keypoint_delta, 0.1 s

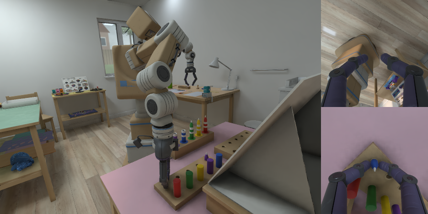R -4 333 406, 0 100 0, 15 0 99, 13, tips 0 -15 146, 0 15 146. L 250 167 1376, 0 100 0, 91 0 -41, 23, tips 0 20 146, 0 -20 147. Base. Camera 364, -2 25 97, 100 6 0

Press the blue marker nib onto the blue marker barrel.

R500500500501501505499500496t500499500i500497500 L500500500504500498496500502t500501500i500499500 B500500500
